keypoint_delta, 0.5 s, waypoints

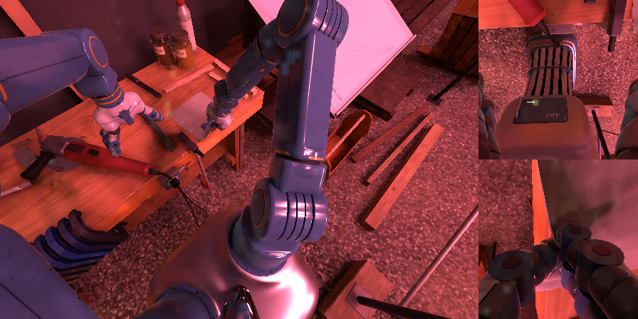R -92 658 514, -24 94 24, -68 -34 65, 0, tips 0 -7 116, 16 8 119, -16 8 120. L -273 434 314, 0 100 0, 71 0 71, 115, tips 0 72 116, 15 -71 117, -15 -71 117. Camera 1621, 0 88 47, 100 0 0

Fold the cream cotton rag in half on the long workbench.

R473486525538507462536516464t500505497i499498499m501497498 L500500500
